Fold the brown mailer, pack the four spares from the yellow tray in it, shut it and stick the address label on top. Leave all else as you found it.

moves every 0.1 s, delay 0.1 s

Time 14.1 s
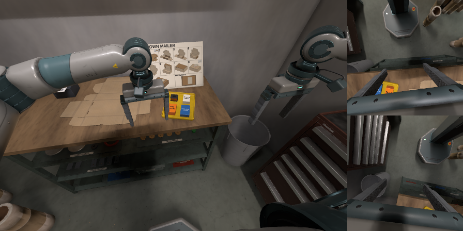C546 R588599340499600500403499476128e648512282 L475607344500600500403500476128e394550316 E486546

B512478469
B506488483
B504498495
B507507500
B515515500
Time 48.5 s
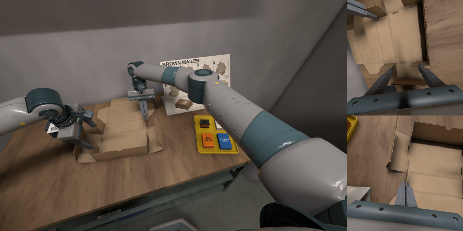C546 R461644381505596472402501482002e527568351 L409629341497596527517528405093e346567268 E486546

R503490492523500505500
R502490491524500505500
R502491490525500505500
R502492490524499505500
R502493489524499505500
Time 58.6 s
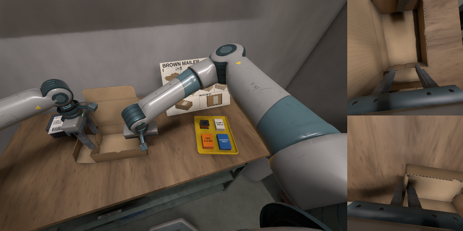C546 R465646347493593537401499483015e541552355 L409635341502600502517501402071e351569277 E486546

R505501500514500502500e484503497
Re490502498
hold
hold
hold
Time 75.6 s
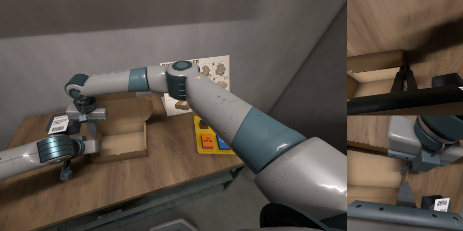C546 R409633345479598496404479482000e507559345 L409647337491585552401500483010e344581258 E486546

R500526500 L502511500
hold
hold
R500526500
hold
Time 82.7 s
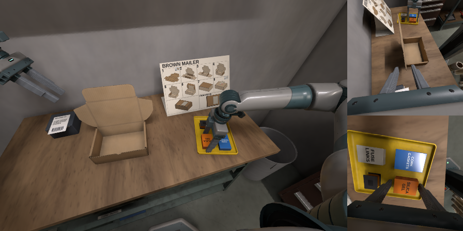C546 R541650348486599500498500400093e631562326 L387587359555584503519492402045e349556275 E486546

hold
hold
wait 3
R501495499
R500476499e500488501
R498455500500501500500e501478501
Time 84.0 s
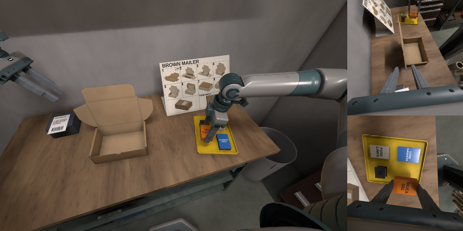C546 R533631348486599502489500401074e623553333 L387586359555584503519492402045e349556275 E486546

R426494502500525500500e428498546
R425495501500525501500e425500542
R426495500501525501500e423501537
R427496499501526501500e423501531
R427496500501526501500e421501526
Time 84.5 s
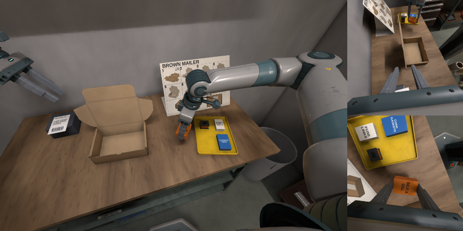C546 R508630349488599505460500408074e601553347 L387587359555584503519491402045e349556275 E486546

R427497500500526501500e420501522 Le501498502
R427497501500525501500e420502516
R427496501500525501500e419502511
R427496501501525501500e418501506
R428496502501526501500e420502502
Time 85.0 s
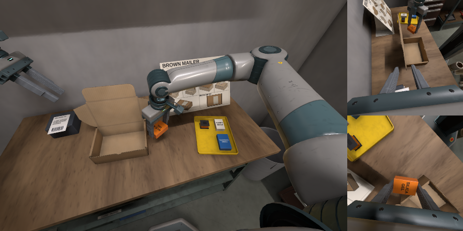C546 R476628350491599509428500430074e563552356 L388587359555584503519491402045e349555275 E486546

R429496502501526501500e423502497
R429496502501526501500e423503493
R429496501501525501500e423503488
R427496500501525501500e421503483
R427498500501524501500e421503478
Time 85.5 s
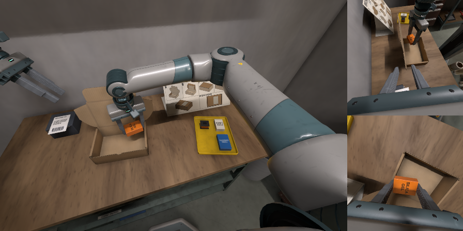C546 R448628351495599512409500459074e532553353 L388587359555584503519491402045e349555275 E486546

R434501499501520501500e429505476
R444504497501514501500e440506477
R463504497
hold
R494500500
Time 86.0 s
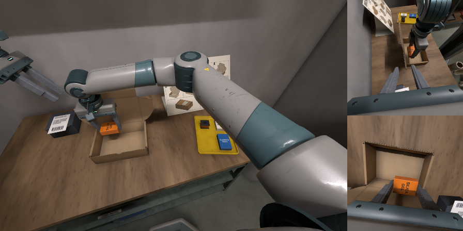C546 R425628350498599514402501481074e511553345 L388586359555584503519492402045e350554275 E486546

hold
hold
hold
R501517498
R502535498
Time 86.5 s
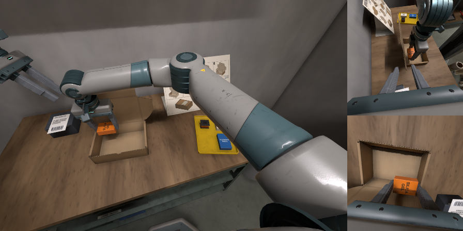C546 R424628350497599514402500481074e510554345 L388586359555584503519492402045e350554275 E486546

R503548498
R503548499
R502540499
R502530499
R501518499e498510497
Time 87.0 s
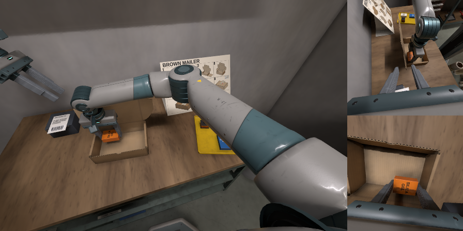C546 R424643350498599514402500481074e510563344 L388586359555584503519491402045e350554275 E486546

R501510499
hold
R502501499499500500514
R501500499500500500511
R501499499
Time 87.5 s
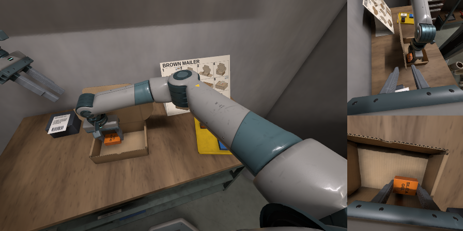C546 R424649350497599514402500481085e510566344 L388586359555584503519492402045e349555275 E486546

R501499499500500500500
R501495499
R502476497
R503454494
R505437493
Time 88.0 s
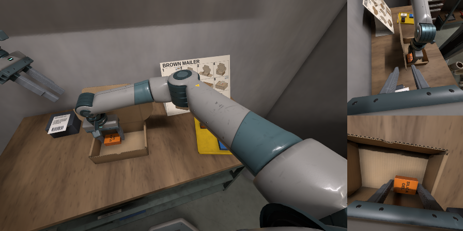C546 R424646350497599513402500481085e510563344 L388587359555584503519491402045e350554275 E486546

R510432492500499500500e508460507
R526445494500494500500e525465512
R544462496500488500504
R560480498500484500500
R569492498499481500500
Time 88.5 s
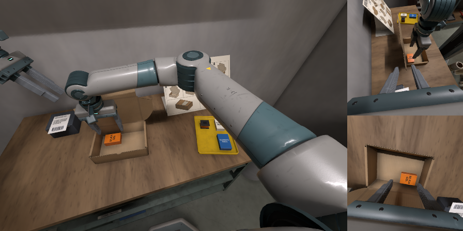C546 R433625348496599514404500474090e522551350 L388587359555584503519492402045e350555275 E486546

R572498498499480499500 L502499499
R573501497499480499500e570501514
R573503497499480499500e571499510
R573503498500480499505
R574503498500479499500
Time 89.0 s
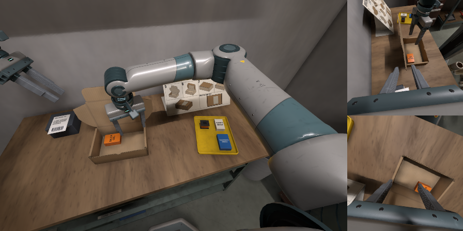C546 R457624347493599512412500452089e545551355 L388587359555584503519491402045e349555275 E486546

R575503498499479499500
R576502498499479499500
R576502498499479499500
R574502498500480500500
R573502498500480500504e578502479
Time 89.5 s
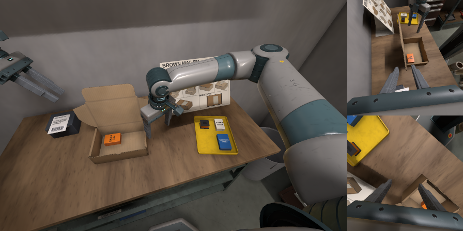C546 R485625347490599510430500429094e575551354 L388587359555584503519491402045e349555275 E486546

R573502498500480500500e577499474 Le502502504
R573500498499480499500
R573500498499479499500
R572498498500479499500
R573499498500480500500
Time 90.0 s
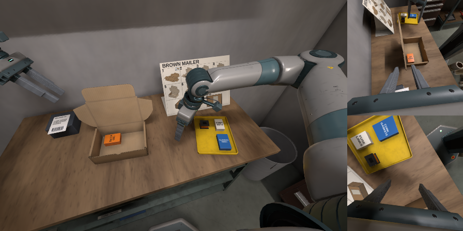C546 R516626347487599506455500411098e612551341 L387587359555584503519491402045e349555275 E486546

R574500498500480500503
R575500499500480500500
R574501500500479499500e557500445
R572501500500479499500e550500446
R567505499500480499500e543501449
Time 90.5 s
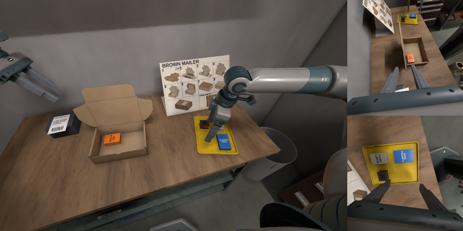C546 R542626347486599503478500402101e634552324 L387587359555584503519492402045e349555275 E486546

R552519498500485499500
R534533497500490499500
R517531497
hold
hold
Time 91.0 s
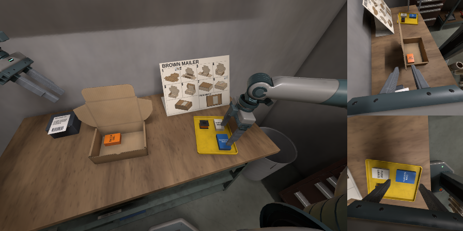C546 R561634347486599500498500400101e645555309 L387587359555584503519492402045e348555275 E486546

R501501499
hold
hold
R501514499
R502528499
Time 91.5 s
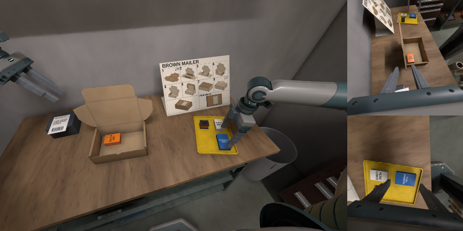C546 R562636347486599500498500400101e646556309 L387587359555584503519492402045e349555275 E486546

R502536498
R502533498
R501525498
R500516498
R500509499
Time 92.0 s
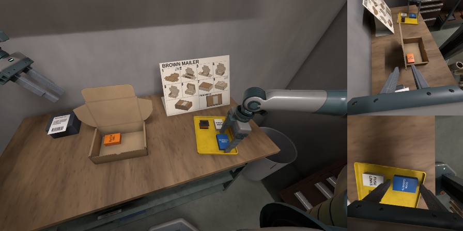C546 R562647347486599500498499400101e645559310 L387587359555584503519491402045e349555275 E486546

hold
hold
hold
R500499499500500501474
hold
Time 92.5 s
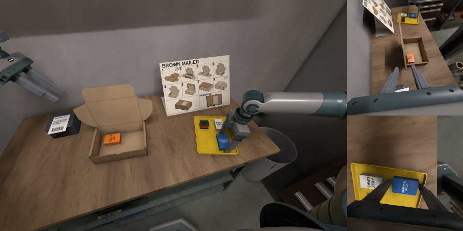C546 R562650347486599500498500400101e645560310 L387587359555584503519491402045e349555275 E486546

hold
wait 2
R500499499500500500491
R500496499
R500477499
R498456499501501500500
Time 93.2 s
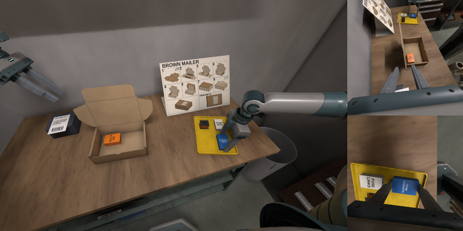C546 R562649347486599500498499400083e645560309 L387587359555584503519491402045e349555275 E486546

R488443499501504500500e497480506
R474445496500508500500
R455460495499513499500
R440476494499518499500
R429488495500521500500
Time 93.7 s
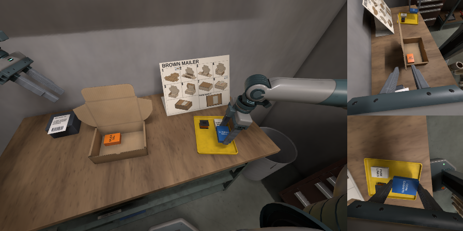C546 R556632347486599502491500400083e643554313 L387586359555584503519492402045e348555275 E486546

R424493495500522500500
R423495494500522501500e433499559
R423496493500523501500e427499556
R423498492500523501500e423501552
R422499492500523501500e418502547
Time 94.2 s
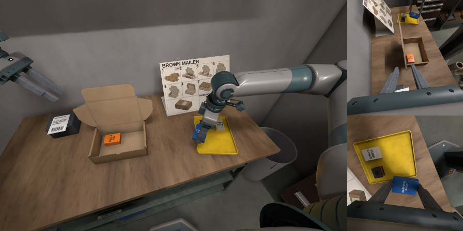C546 R524629344488599505459500409083e614553340 L387587359555584503519491402045e349555275 E486546

R423499491500523501500e415502541
R424498490500523501500
R425497490501523501500
R425497490501523501500
R425496491501523501500
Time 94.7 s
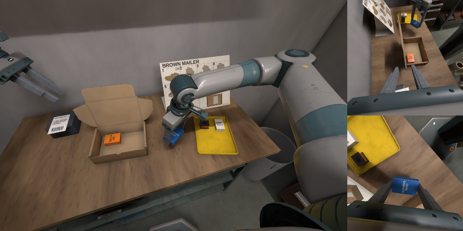C546 R497629342490599509435500424083e587553352 L387587359555584503519491402045e349555275 E486546

R425496491500523501500e414500510
R425497491500523501500
R425497491500523501500
R426498491500522501500
R426498492501522501500
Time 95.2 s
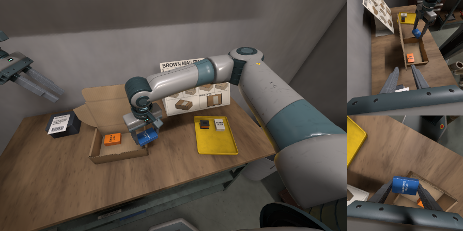C546 R468628339493599511415500448083e553553356 L387587359555584503519491402045e349555275 E486546

R426497492501522501500
R427496492501522501500
R433499492501518501500e431503478
R443503492501513501500e443503479
R461504494
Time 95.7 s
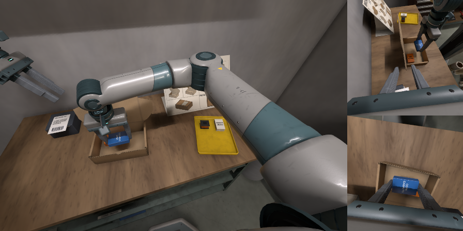C546 R439627336497599513403501475083e522555350 L388587359555584503519492402045e349555275 E486546

hold
hold
hold
hold
hold
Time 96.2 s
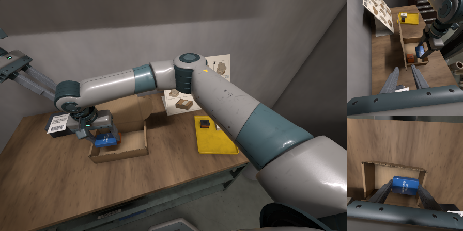C546 R428627334497599514402500481083e512554346 L388585359555584503519492402045e350554275 E486546

hold
hold
hold
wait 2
R502517500
R501535501
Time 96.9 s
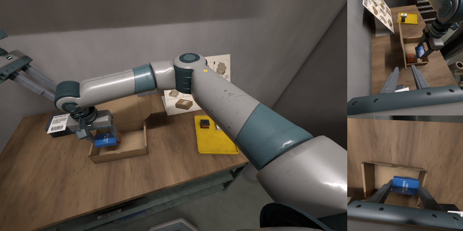C546 R428627334497599514402500481083e513554346 L388585359555584503519491402045e350554275 E486546

R502548501
R502549501
R502540500
R502530499
R502518499
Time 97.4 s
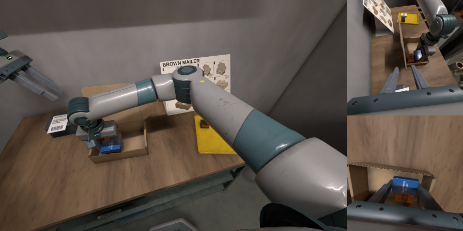C546 R429644335497599514402500481083e512566345 L388586359555584503519491402045e350554275 E486546

R502511499
Re498502499
R501502500500500500514
R501500500500500500509
hold
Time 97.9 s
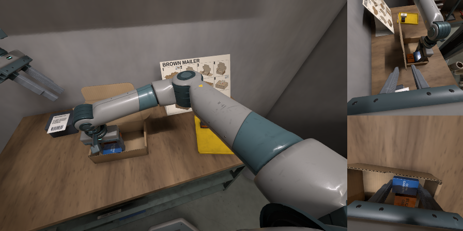C546 R429648335497599514402500481095e512567345 L388585359555584503519492402045e350554275 E486546

hold
R501495499
R501477497
R502455494
R503438494e502463504
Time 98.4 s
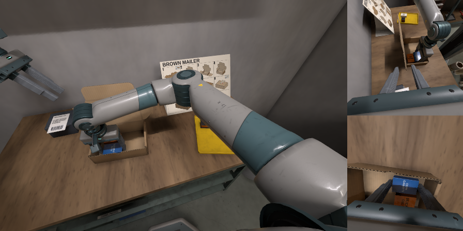C546 R429645335497599514402500481092e512564345 L388585359555584503519491402045e350554275 E486546

R508433495500500500496
R525446502500501500500
R544464509499502500500
R560481515499503500500
R568491519499503500495e562494519
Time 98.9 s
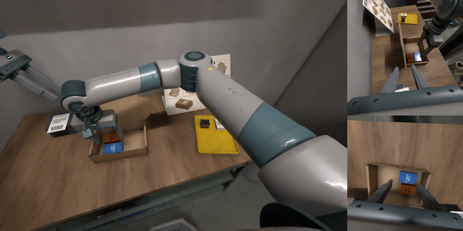C546 R435625335497599514402500482088e519553349 L388585359555584503519492402045e350554275 E486546

R571497520500503500500
R572499519500503499500
R573500519500504499500
R573500519500504499495
R573500521
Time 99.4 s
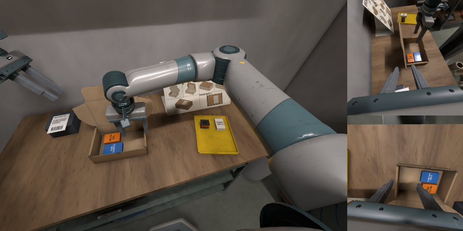C546 R461624343497599514401499486083e545552355 L388586359555584503519491402045e349555275 E486546

R573501522499503499500e573500499
R572501522499503499500e572499494
R570501521500504499495e569498491
R570501520500504499500e570501488
R570501520e568500483
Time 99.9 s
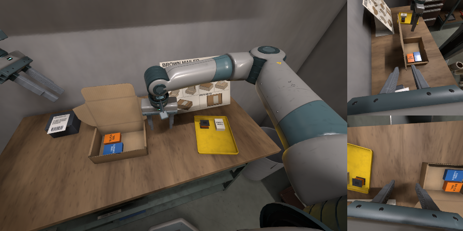C546 R489624351498599514400499490073e574552355 L387586359555584503519491402045e349555275 E486546

R572501521500503500500e569502479
R573502521500503500495e570502475 Le501500503
R573500522500504500500e567502472
R572500521e563500469 Le502501503
R571499521500503499500
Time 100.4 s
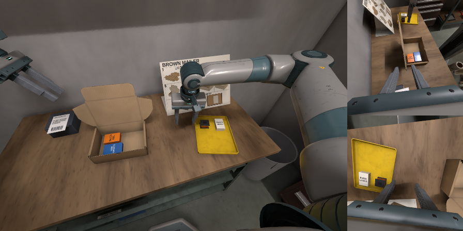C546 R516625360499599514400499494068e602552346 L387586359555584503519491402045e349554275 E486546

R571499520500503499495
R571499520500504500500
R570500520500504500500
R569503520500504500500e542502464
R565507519e536502467
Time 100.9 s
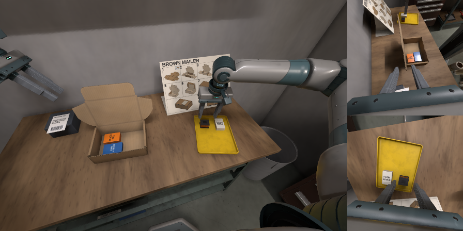C546 R544625369499599513400499499063e625552332 L387585359555584503519492402045e349554275 E486546

R551521515501502499500e524508476
R533533509e514511486
R517531503e506511494
R507520501
R502507500500501500500
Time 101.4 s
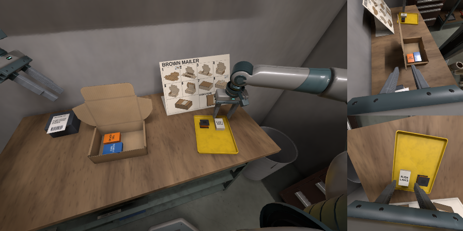C546 R562633375500599514400500502063e635555323 L387585359555584503519492402045e349554275 E486546

hold
hold
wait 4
R499499499
hold
hold
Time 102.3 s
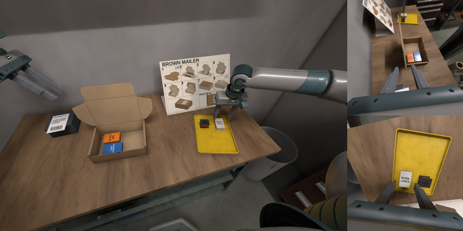C546 R563635375500599513400500502063e635555322 L387585359555584503519492402045e349554275 E486546

hold
R501512499
R502525498
R502533498
R501532498
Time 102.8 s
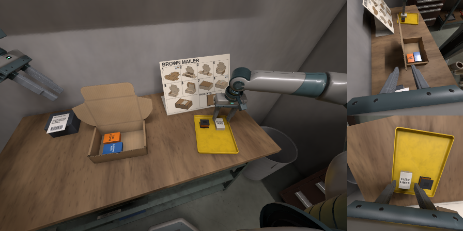C546 R563641375500599513400500502063e635558323 L387585359555584503519492402045e349554275 E486546

R501524499501499500500
R500516499
hold
hold
hold
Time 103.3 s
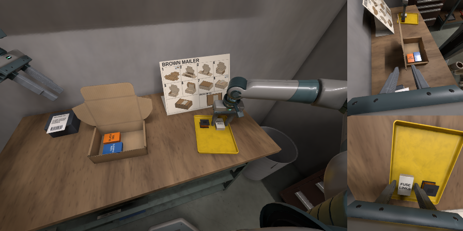C546 R563648375500599514400500502063e634561323 L387585359555584503519492402045e349554275 E486546

hold
R501499499500500500473
hold
hold
R500499499
hold
